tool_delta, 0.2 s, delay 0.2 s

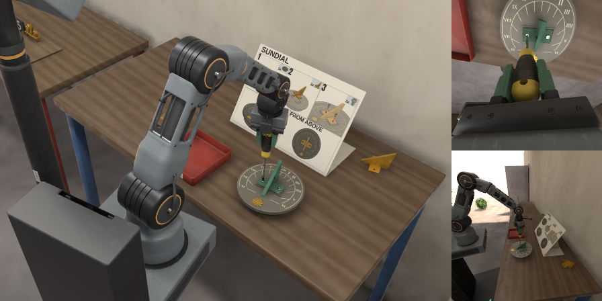R 149 927 1075, 1 100 0, 95 -1 -30, 31. Base. Camera 1982, 2 67 74, 100 -3 0

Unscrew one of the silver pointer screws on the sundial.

R498496503501500390469 B500500500
